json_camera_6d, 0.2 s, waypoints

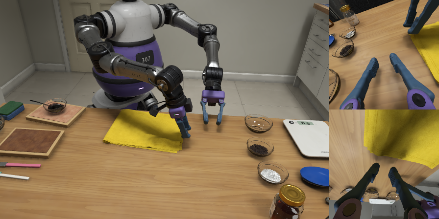R 74 74 925, 29 80 53, 14 -58 80, 25. L 181 40 1002, -10 88 -46, -99 -7 8, 30. Camera 1356, 2 -85 -53
{"right": {"position": [0.074, 0.074, 0.925], "rotation": [-0.946, 0.159, 0.282, 0.142, -0.579, 0.803], "gripper": 0.025}, "left": {"position": [0.181, 0.040, 1.002], "rotation": [-0.039, -0.471, -0.881, -0.994, -0.073, 0.083], "gripper": 0.030}}

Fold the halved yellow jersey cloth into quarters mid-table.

{"right": {"position": [0.076, 0.092, 0.939], "rotation": [-0.947, 0.158, 0.280, 0.141, -0.580, 0.802], "gripper": 0.025}, "left": {"position": [0.181, 0.040, 1.002], "rotation": [-0.039, -0.471, -0.881, -0.994, -0.074, 0.083], "gripper": 0.030}}
